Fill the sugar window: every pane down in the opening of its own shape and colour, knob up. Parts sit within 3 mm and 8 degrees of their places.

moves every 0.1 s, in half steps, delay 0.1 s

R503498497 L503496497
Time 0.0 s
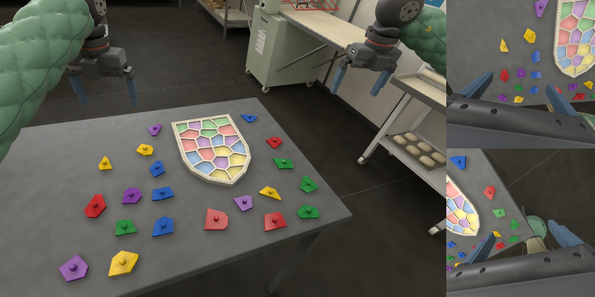C544 R598582398501600501600499502110e711581385 L434587374500600500600500502110e429567252

B495500500
B482500500
B466500500
B454500500
L504488483 B448501499
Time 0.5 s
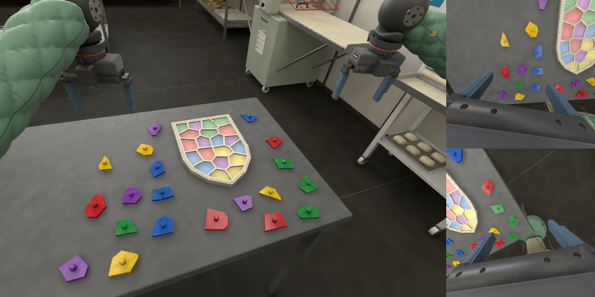C544 R598582386501600500600499503110e711581373 L434588361500600500600500502110e430568238

B450502498
B460501500
B475500501
hold
hold
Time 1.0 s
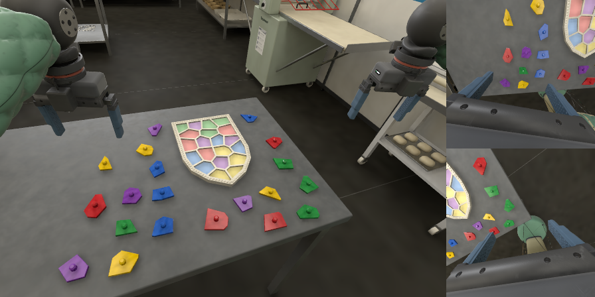C544 R599582368501600501600499503110e712582356 L434587344500600500600500502110e430566224

hold
hold
hold
hold
hold
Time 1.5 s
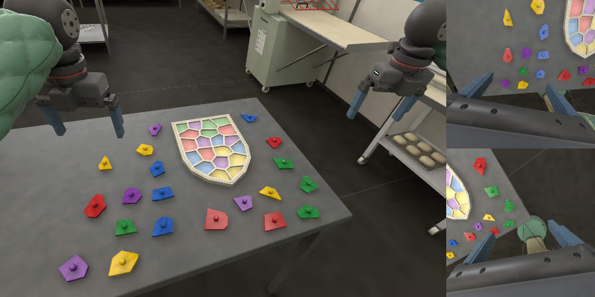C544 R599581368501600501600499503110e712581356 L434587344500600500600500502110e430567222

R503500503
hold
hold
L504502499500502500491e505486509
L508510503500504500483e508478512
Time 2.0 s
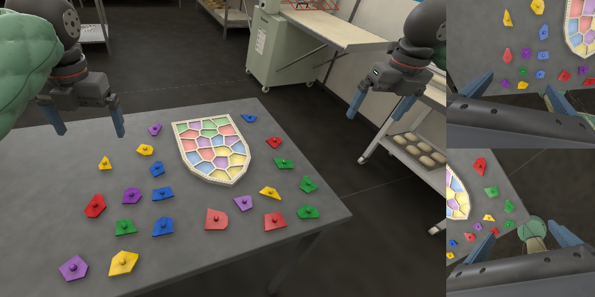C544 R599582369501600501600499502110e712581356 L435588345500600500600500501110e430567223

L513524515500508500500e506482519
L517536525501512501484
L521552535501516501500
L527564543500520500492
L530570546500520500500
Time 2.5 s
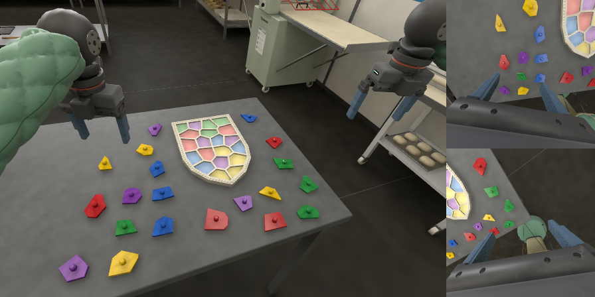C544 R599582369501600501600499503110e712581356 L439600353500600500599500489076e430565228

L532572544500522500491
L530570546503522500500
L530566546503522500491
L530566546501522499500
L529566544500522500492
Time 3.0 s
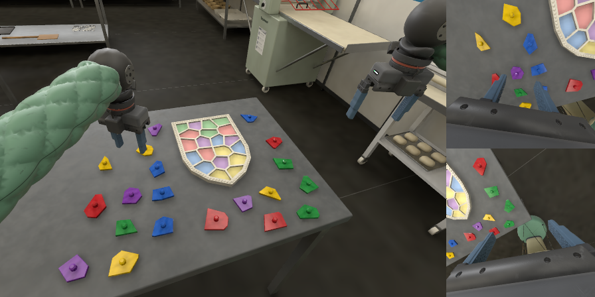C544 R599582369501600501600499503110e712581356 L446619366500600500595500470058e432564239

L529570544500522500500
L529566541503520500491
L526558535503518500500
L521544529503514500491
L514528522501510499500
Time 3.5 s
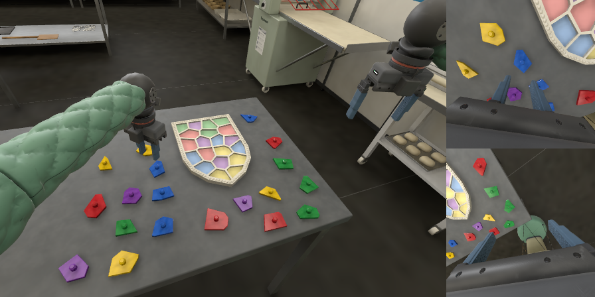C544 R599582369501600501600499503110e712581356 L453636376500600500589500454032e434562251

L509516513501506499500
L505506503
hold
hold
hold
hold
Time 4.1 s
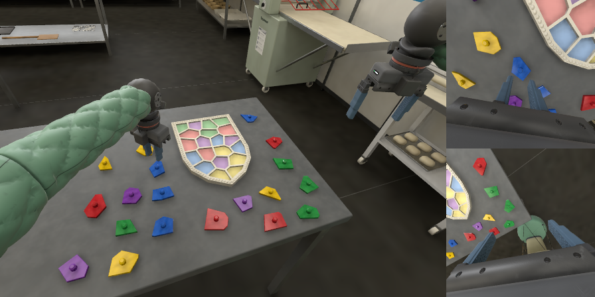C544 R599582369501600501600499503110e712581356 L454639378500600500588500452032e435562254

hold
L503492495
hold
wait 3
L501502499500504500500
L501510499500506500500
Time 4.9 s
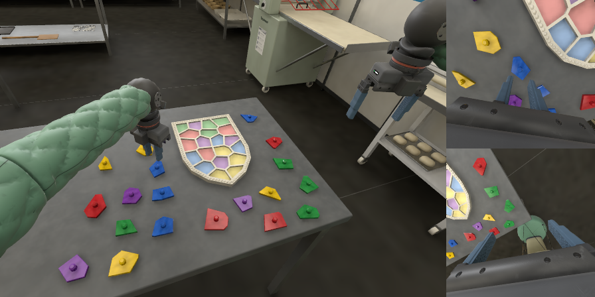C544 R599582369501600501600499503110e712581356 L454638378500600500588500452032e435562253

L501516499500512500500
L503518500500520500500
L503520500500528500500
L503522500499530501500
L501520501501528501500
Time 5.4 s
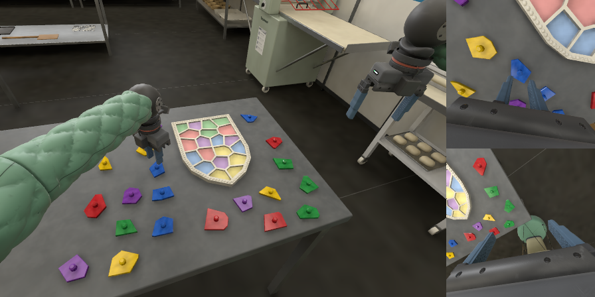C544 R599582369501600501600499503110e712581356 L454644379501600500578500438032e434564255

L503518503501524501500
L503516500500516500500
L501512499500510500500
L500506497
hold
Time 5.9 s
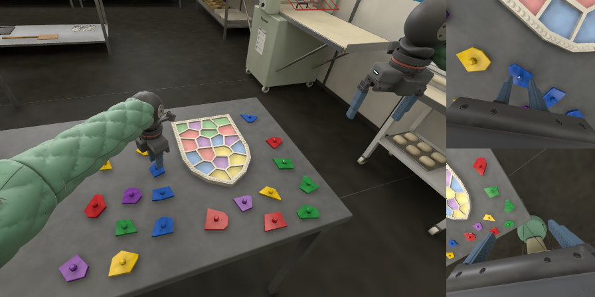C544 R599582369501600501600499503110e712581356 L454649380500600500567500426032e434566256

L503496497
hold
hold
L501500499
L501504499
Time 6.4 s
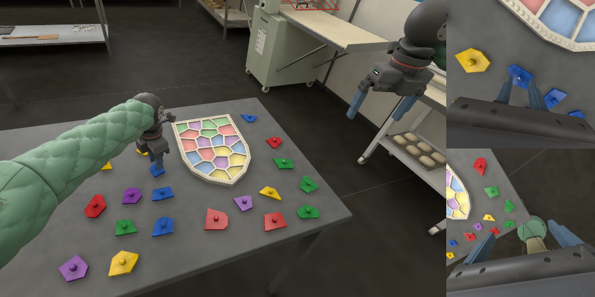C544 R599582369501600501600499503110e712581356 L454649380500600500567500426032e434566257

L504508499
L504508499500498500500
L504506499
L504504499
L503504497
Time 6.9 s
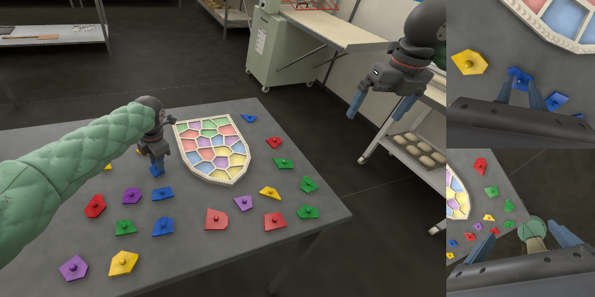C544 R599582369501600501600499503110e712581356 L455652380500600500568500427032e434566258

L502502496
L502502496
L500500497
L500500497
hold
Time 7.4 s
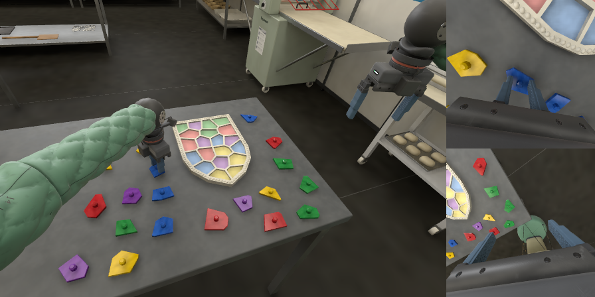C544 R599582369501600501600499503110e712581356 L454654380500600500568500427032e434567258

L501498499
hold
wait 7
L502494496
L500492497500500500496
hold
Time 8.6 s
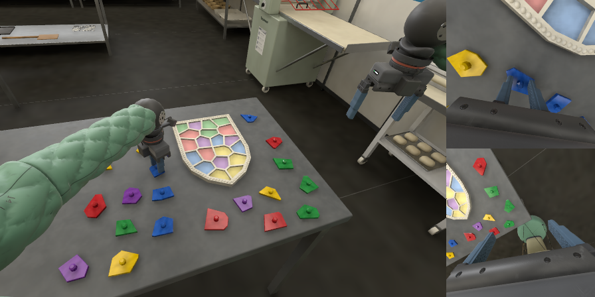C544 R599582369501600501600499503110e712581356 L454654380500600500568500427032e434567258

hold
L503496497500500500496
hold
L503496497500500500496
hold
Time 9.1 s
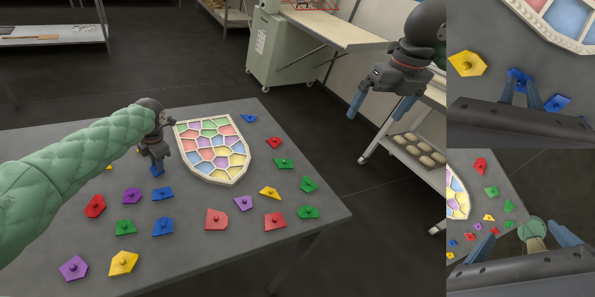C544 R599582369501600501600499503110e712581356 L454654380500600500568500426020e434567258

L502494496501500501496
hold
L502496496500500500496
L501496499
L501496499500500500496
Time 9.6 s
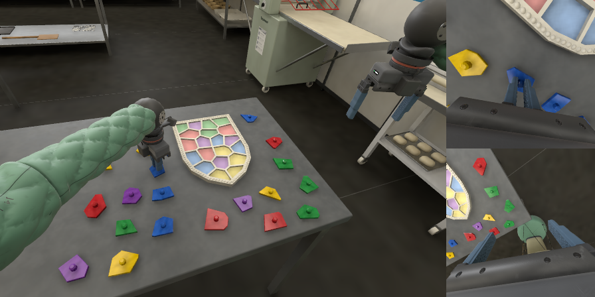C544 R599582369501600501600499503110e712581356 L454653380500600500568500426014e434567258

hold
hold
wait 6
L502490496
L503480497
L510462502500502500500
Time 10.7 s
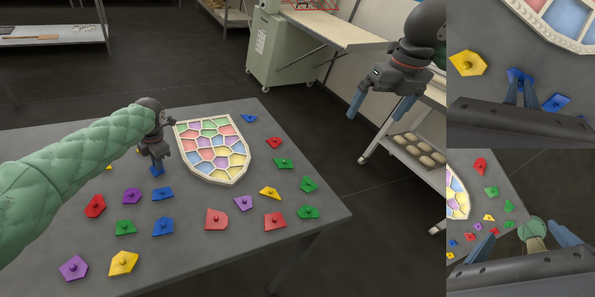C544 R599582369501600501600499503110e712581356 L454652380500600500568500426013e434567257

L521448511500504500500
L540444526500508500500
L557450540500512500500
L571460549500516500500
L574470552500518500500
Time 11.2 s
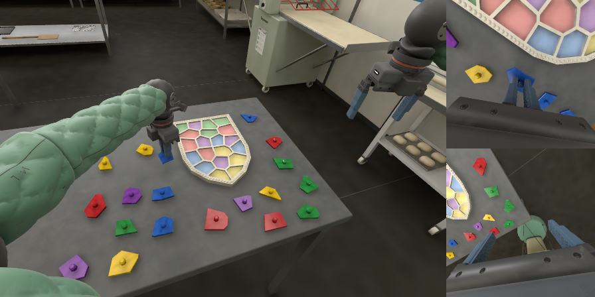C544 R599582369501600501600499503110e712581356 L465641388500600500561500421013e440557266

L576478552500518500500
L578482551500518500500
L581486554503518500500
L580490557503518500500
L582500556500520500500
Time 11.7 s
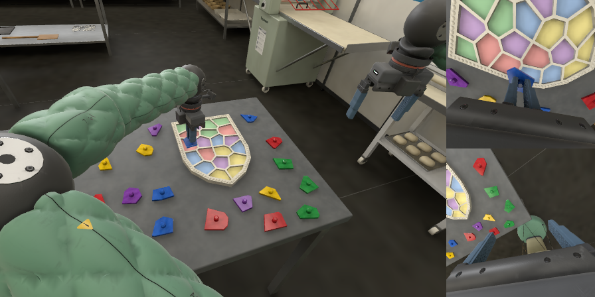C544 R599582369501600501600499503110e711581356 L485637403500600500547500412013e452550284

L581508554500520500500
L581516554501518499500
L572526548501514499500
L552534534501512499500
L529538517
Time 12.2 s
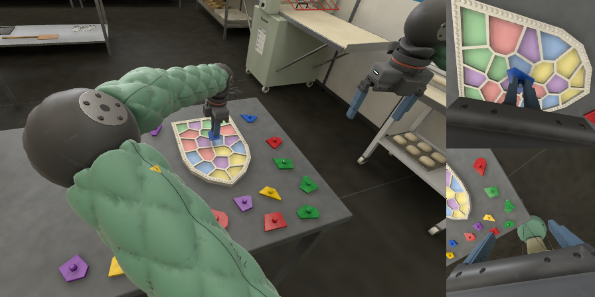C544 R599582369501600501600499503110e711581356 L504644417500600499534499406013e464550301

L510530505
L503520497501502501500
hold
L503498497500500500500
hold
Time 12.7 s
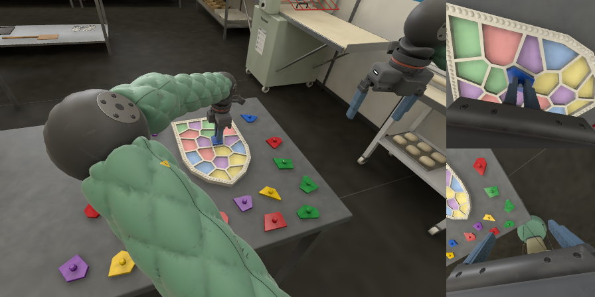C544 R599582369501600501600499503110e711581356 L505649417500600500532500405013e464552303

hold
L500496497
L500498497
L501500499
hold
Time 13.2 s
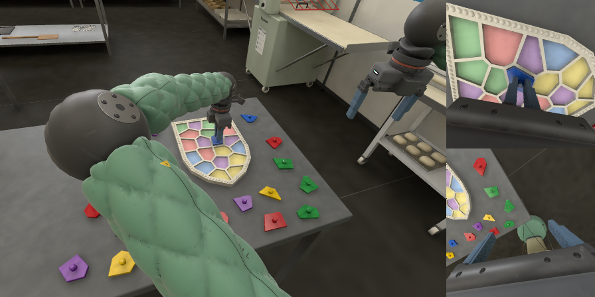C544 R599582369501600501600499503110e711581356 L505649418500600500532500405013e464552303

L504500499
L503500497
L501502499
hold
L501500499
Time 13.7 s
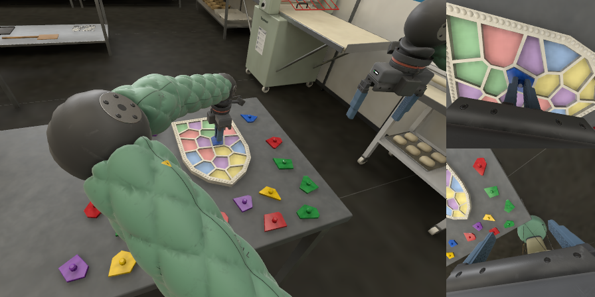C544 R599582369501600501600499503110e711581356 L505651418500600500532500405013e464552304

L501500499
hold
L500498497
L502498496
hold
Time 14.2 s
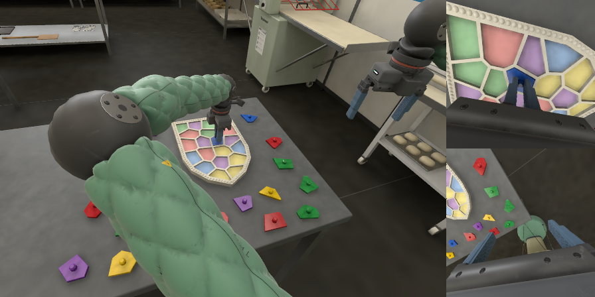C544 R599582369501600501600499503110e711581356 L505651418500600500533500405013e464553304

hold
hold
L501498499500498500500
L501498499500498500519
hold
hold
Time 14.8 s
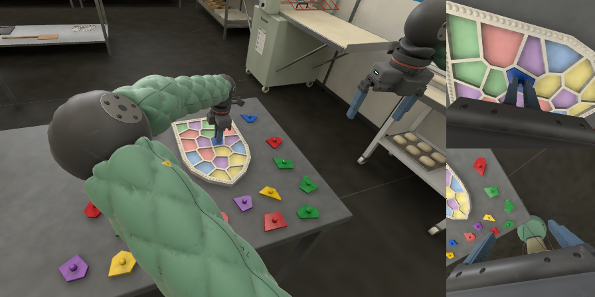C544 R599582369501600501600499503110e711581356 L505652418500600500533500406032e464553304

hold
hold
hold
L500476497
L495458497
L472446490500498500500
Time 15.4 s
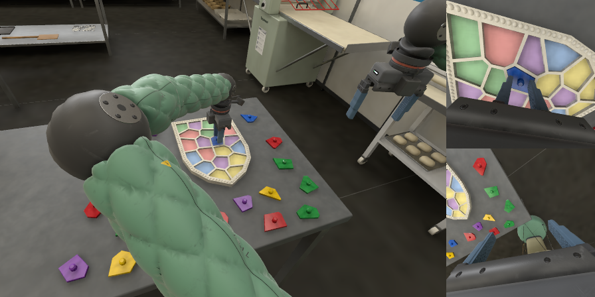C544 R599582369501600501600499503110e711581356 L504648418500600500533500406032e464551303

L446444481500494500500
L421454477500490500500
L405466475500490500500
L402480472499490501500
L401488470500488503500
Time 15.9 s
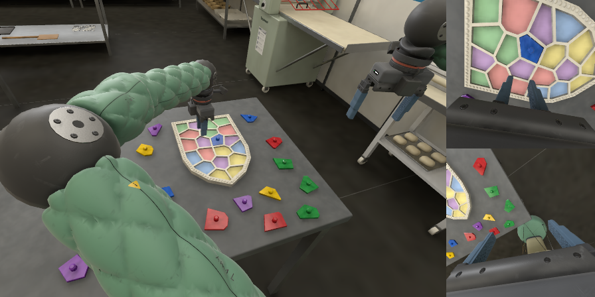C544 R599582369501600501600499503110e711581356 L484639412501600500540500408032e455552291

R504498499 L404494473501488501500
L404494473500490500500
L402500472500490500500
L405504472500488503500e482520486
L410514471500488503500e485522489
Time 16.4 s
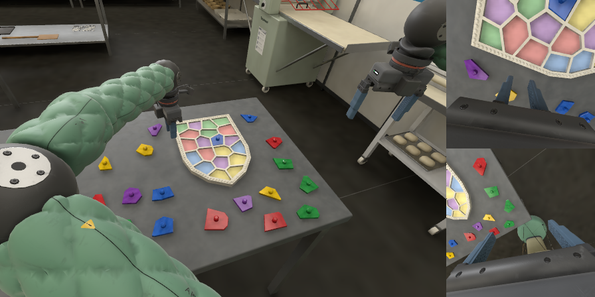C544 R599582369501600501600499503110e711581356 L458639406500600500549500413032e446557281

L414520473500490500500e485528492
L423532475500492500500
L439534480500494500500
L463536485499496501500
L486534494
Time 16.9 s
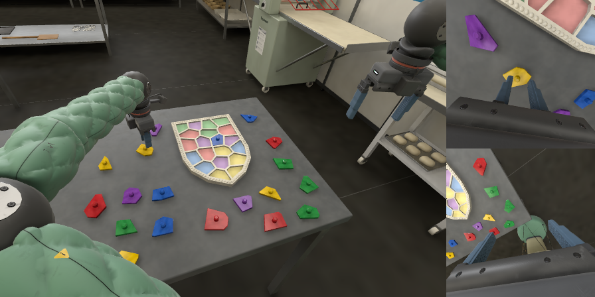C544 R599582369501600501600499502110e712581356 L440648401501600500555499417032e442564276

L499528499
L501520499
L503510497
hold
hold
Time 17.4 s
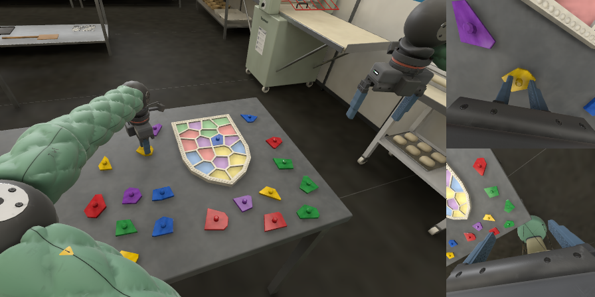C544 R599582369501600501600499503110e712581356 L440653401500600499555499417032e441565277

hold
L500496500501498501496
L497496503
L499496501500500500500
L500494500500502500496
L501494499
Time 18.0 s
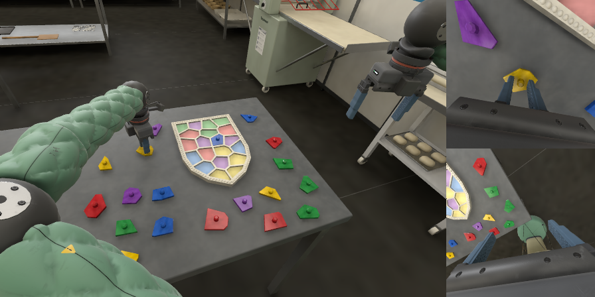C544 R599582369501600501600499503110e712581356 L439653402500600500555500417025e442565277

L503494497500500500496
hold
L500496497500500500496
L500496497
L503496497500500500496
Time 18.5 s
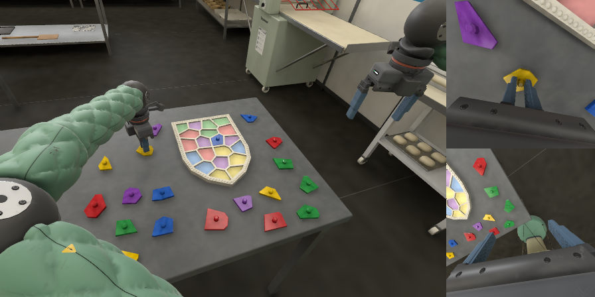C544 R599582369501600501600499503110e712581356 L439653402500600500555500417017e442565277

L503494497
L503494497501500501496
hold
hold
L503476497500498500500
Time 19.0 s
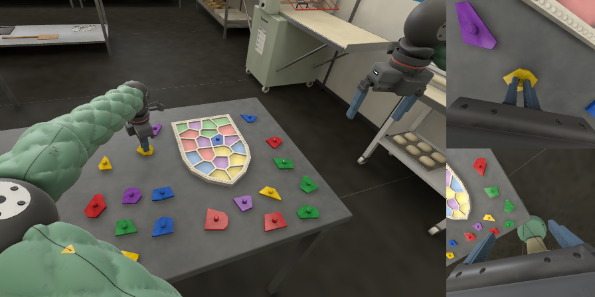C544 R599582369501600501600499503110e712581356 L439653402500600500555500417013e442565277

L509458498
L534444499500494500500
L562440498500488500500
L586446500500482500500
L599456500500478500500
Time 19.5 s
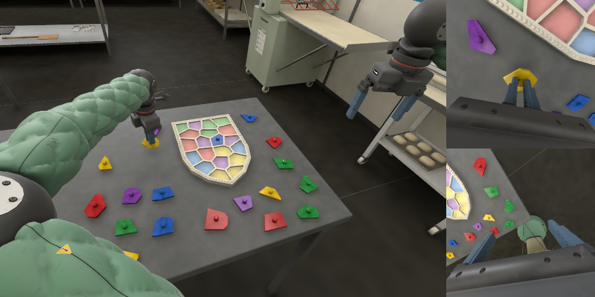C544 R599582369501600501600499503110e712581356 L450641402499600500562501422013e444559276

L605468500499478499500
L603476499499478499500
L606484499501478499500
L609488499501476499500
L608492500500476500500
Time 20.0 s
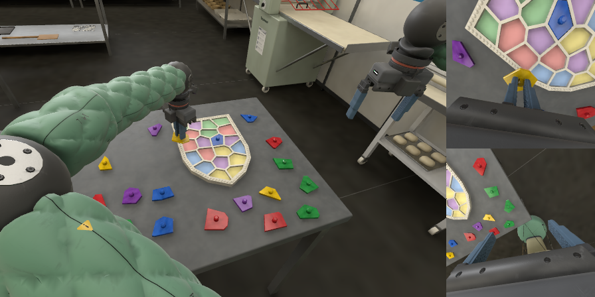C544 R599582369501600501600499503110e711581356 L477637402500600500577501436013e451549281

L606496502499478499500
L606504502500478500500
L602512500501478499500e547476552
L591520499501480499500
L575526497501484499500
